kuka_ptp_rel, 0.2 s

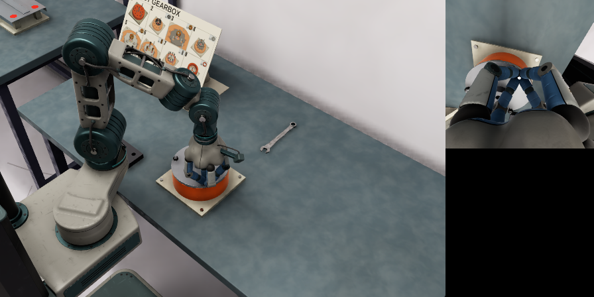R joints -29 82 -3 131 0 52 160, 367 -134 954, 0 0 -100, -84 54 0, 8, tips 0 -16 157, 14 0 155, 0 11 155, -14 0 157. Torso joints 590. Base. Camera -243 -740 1966, 52 46 -72, 67 -74 0

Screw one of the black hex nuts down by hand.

PTP_REL {A1 0.07, A2 0.01, A3 -0.04, A4 -0.09, A5 0.04, A6 0.25, A7 1.59}
GRIP(8.9)
SET_thumb({thumb_x 0.0, thumb_y -2.1, thumb_z 0.1})
SET_index({index_x 3.0, index_y -0.5, index_z 0.5})
SET_middle({middle_x -0.5, middle_y 3.4, middle_z 0.4})
SET_ring({ring_x -2.9, ring_y -0.5, ring_z 0.5})
